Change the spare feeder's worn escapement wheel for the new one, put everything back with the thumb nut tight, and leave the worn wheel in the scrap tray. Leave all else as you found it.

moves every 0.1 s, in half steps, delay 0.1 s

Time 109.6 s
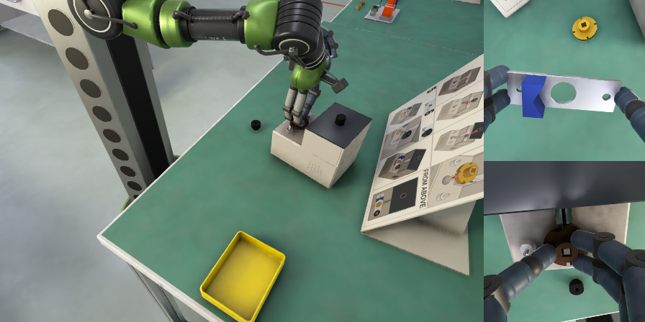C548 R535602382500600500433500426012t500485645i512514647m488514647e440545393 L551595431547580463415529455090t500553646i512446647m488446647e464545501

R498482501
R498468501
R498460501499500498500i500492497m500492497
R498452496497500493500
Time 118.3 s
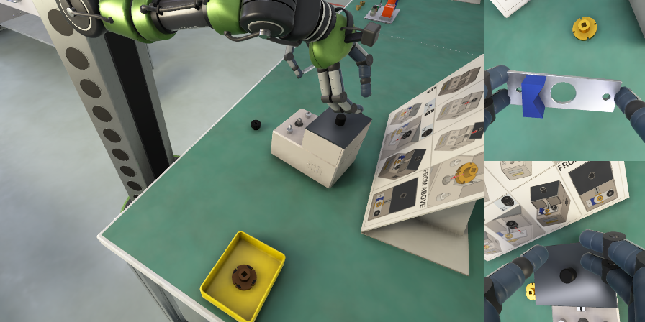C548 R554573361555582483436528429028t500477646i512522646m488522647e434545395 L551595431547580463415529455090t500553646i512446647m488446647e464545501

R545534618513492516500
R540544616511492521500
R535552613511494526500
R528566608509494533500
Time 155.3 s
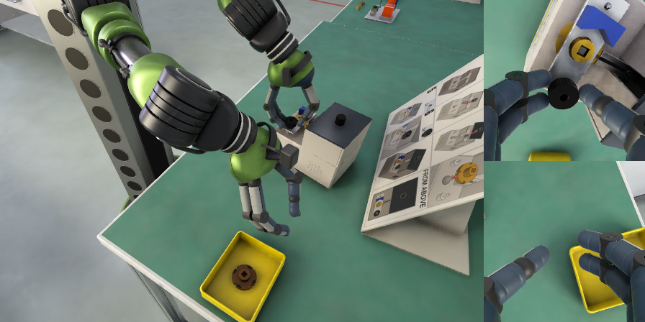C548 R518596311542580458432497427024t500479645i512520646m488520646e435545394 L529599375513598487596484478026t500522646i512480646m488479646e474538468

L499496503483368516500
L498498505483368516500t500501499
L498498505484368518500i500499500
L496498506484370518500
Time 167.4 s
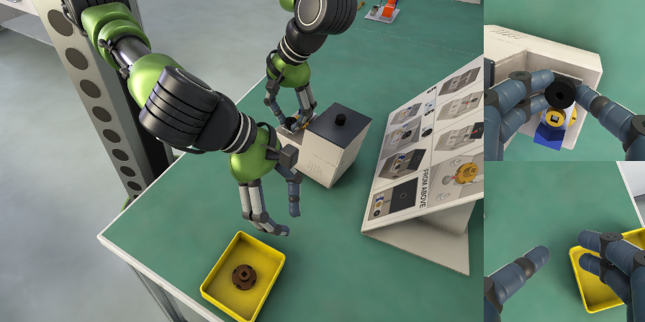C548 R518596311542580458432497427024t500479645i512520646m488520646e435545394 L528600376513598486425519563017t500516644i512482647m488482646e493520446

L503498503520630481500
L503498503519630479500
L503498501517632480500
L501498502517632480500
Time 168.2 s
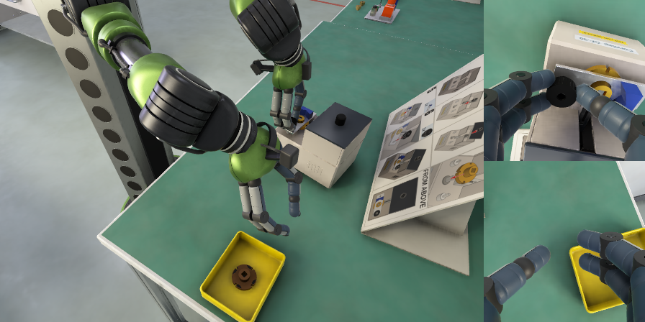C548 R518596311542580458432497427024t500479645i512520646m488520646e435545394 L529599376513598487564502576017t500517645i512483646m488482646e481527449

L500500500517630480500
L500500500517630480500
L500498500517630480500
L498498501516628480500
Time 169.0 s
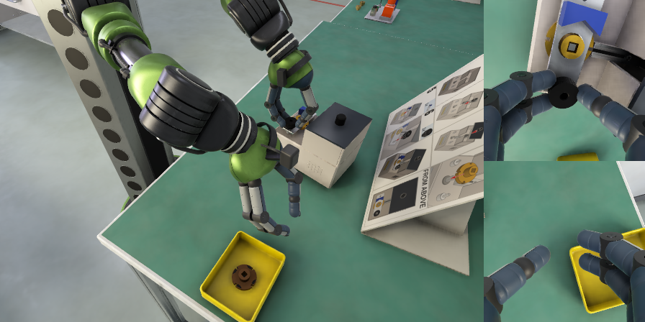C548 R518596311542580458432497427024t500479645i512520646m488520646e435545394 L529599375514598488579482441018t500519645i512484645m488484645e474540472

hold
L501498502500500500500
hold
hold
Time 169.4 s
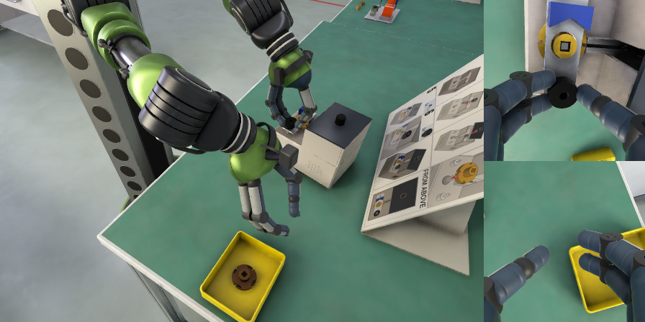C548 R518596311543580458432497427024t500479645i512520646m488520646e435545394 L529599375514598487573481435018t500519645i512484646m488484645e474540473

L499498503496484502500t500493498i500504499m500503500
L499498503493464505500t500497499i500502500m500501500
L499498503489430509500t500501500i500499500m500499500
L499498503486400512500t500502500i500498500m500498500
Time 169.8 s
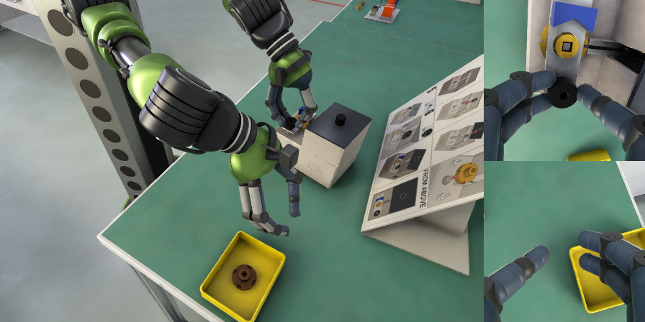C548 R518596311542580458432497427024t500479645i512520646m488520646e435545394 L529599375514598487578481441019t500519646i512484646m488483645e474540472

L499500503483378516500t500503500i500497500m500497500
L499498503483370516500i500497500
L499498503483368516500
L498498505483368516500m500501500
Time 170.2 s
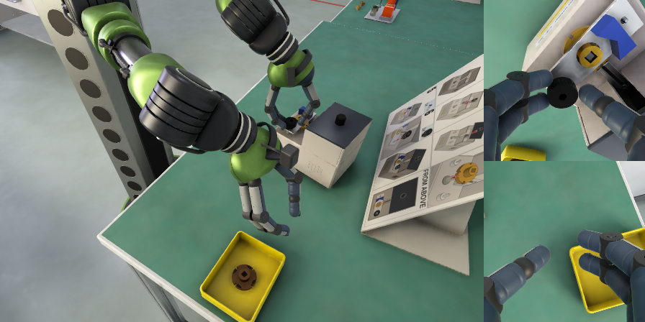C548 R518596311542580458432497427024t500479645i512520646m488520646e435545394 L529599375513598486599487501024t500522646i512481646m488480646e475536464

L498498505483368516500t500501500i500499500m500501500
L498498505484368518500i500499500m500500501
L498496505484368518500
L496498506482368519500i500499500m500499500
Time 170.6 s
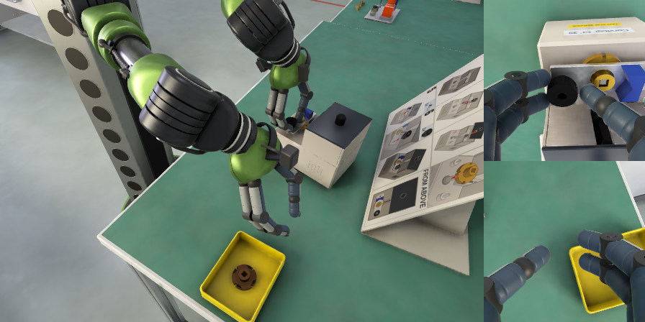C548 R518596311542580458432497427024t500479645i512520646m488520646e435545394 L529600375514598486571500571026t500523646i512480646m488480646e480528451

L495498504482368519500m500499500
L495498504483370520500
L495496504483370520500i500499501
L495496504483370520500
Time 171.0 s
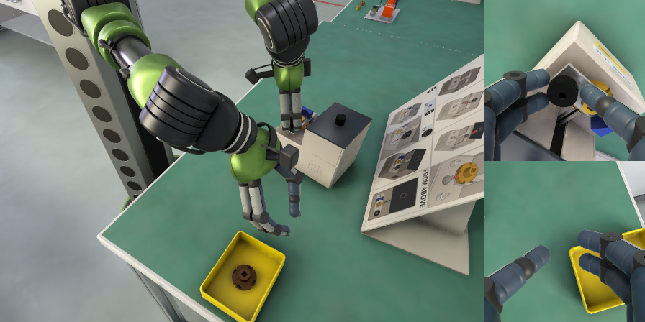C548 R518596311542580458432497427024t500479645i512520646m488520646e435545394 L529600375515598486500514599027t500523646i512479646m488479646e487520443

L495498504481370521500m500499501
L496498502480370519500
L496498502480370519500m500499500
L496498502480370519500
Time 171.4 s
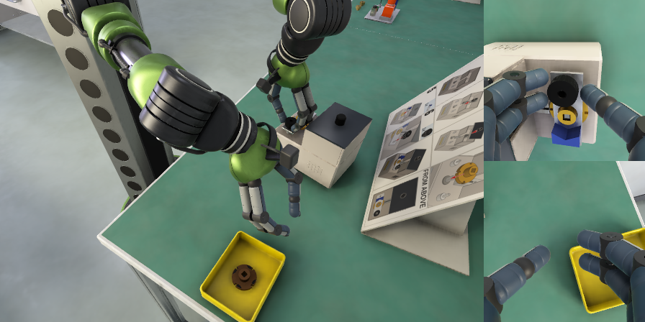C548 R518596311542580458432497427024t500479645i512520646m488520646e435545394 L528599375515598487430520569028t500523646i512478647m488478647e492520445

L498498501480368519500
L498498501478368520500
L497498499477368518500
L498498501479370517500
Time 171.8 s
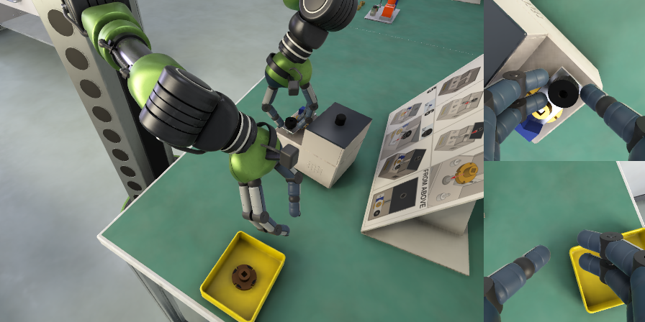C548 R518596311543580458432497427024t500479645i512520646m488520646e435545394 L528599375515598488401515497028t500523646i512478647m488478646e492527454

L498498501479370517500
L498498501479370517500
L499498503478370516500
L499498503478370516500
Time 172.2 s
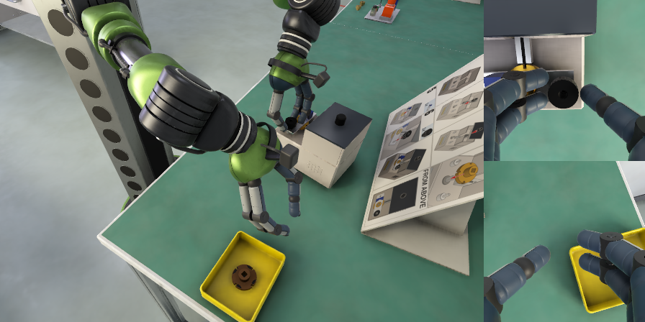C548 R518596311543580458432497427024t500479645i512520646m488520646e435545394 L528599375514598489431501428028t500523646i512478647m488478646e485535466

L501498502479376513500
L500498500481384512500
L499496498484412509500
L499498498489448505500
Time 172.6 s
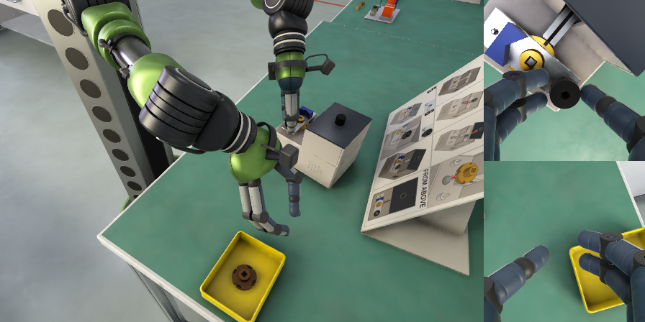C548 R518596311543580458432497427024t500479645i512520646m488520646e435545394 L529599375513598488498488401028t500523646i512478647m488478646e478540474

hold
L499498503
hold
Lt500499500i500501500
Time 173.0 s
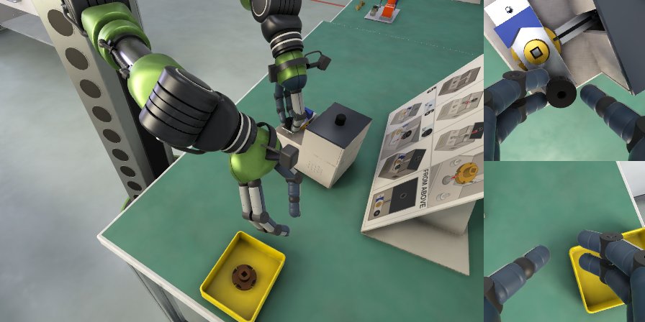C548 R518596311542580458432497427024t500479645i512520646m488520646e435545394 L529599374514598487521484404028t500523646i512478647m488478646e476540475

L497500503501504497500t500494500i500506500m500505500
L497500503501508497500
L497500503503516497500t500494500i500506500
L499498503503526497500t500499500i500501500m500502500
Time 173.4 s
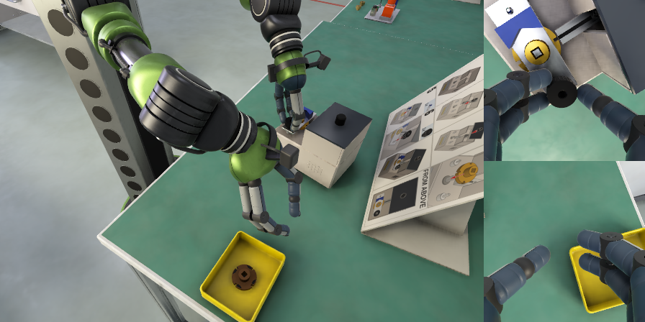C548 R518596311542580458432497427024t500479645i512520646m488520646e435545394 L529599375514598487519484403021t500519646i512481647m488481647e476540475

L499500503508550494500t500496498i500503498m500502499
L497500503513580490500t500493497i500506498m500504499
L497500503516608487500t500490496i500508497m500506498
L497498503517624484500i500507498
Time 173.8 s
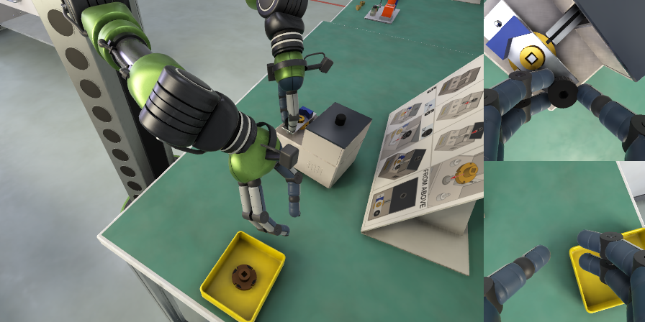C548 R518596311542580458432497427024t500479645i512520646m488520646e435545394 L528599375514598488493489401019t500518646i512483647m488482646e478540474

L497498503517630484500
L498498505517632484500
L498498505518630486500
L498498505520630485500
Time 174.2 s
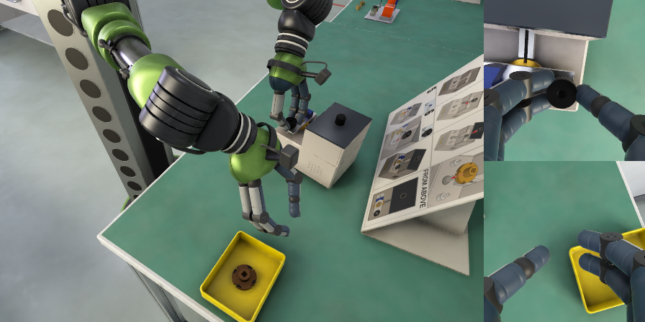C548 R518596311542580458432497427024t500479645i512520646m488520646e435545394 L528600375515598487428502431017t500517645i512483647m488482646e485535466

L499498507521630483500
L500498506521632483500
L500498506521632483500
L502498506521630483500t500494499i500509497m500506498
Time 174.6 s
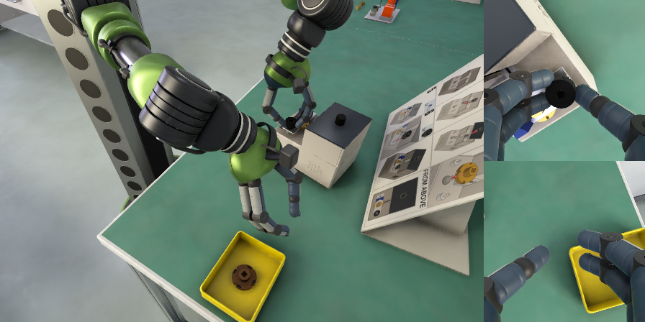C548 R518596311542580458432497427024t500479645i512520646m488520646e435545394 L528600375514598486401515502017t500516644i512482647m488482647e491527455

L502498506520630481500
L502498506522630480500
L502498504522630480500
L502498504519630479500
